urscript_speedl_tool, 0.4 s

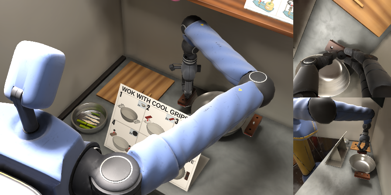R 163 1425 1374, 0 100 -1, 7 1 100, 19, tips 0 -26 176, 15 15 178, -15 16 178. Base. Camera 1549, -1 73 68, 100 1 0

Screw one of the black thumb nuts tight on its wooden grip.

speedl(in_tool([-0.001, -0.001, 0.000, -0.01, -0.02, 0.86]), a=5)
rq_move(249)
set_thumb([0.000, 0.000, 0.000])
set_index([0.000, 0.000, 0.000])
set_middle([0.000, 0.000, 0.000])
set_base([0.000, 0.000, 0.000])
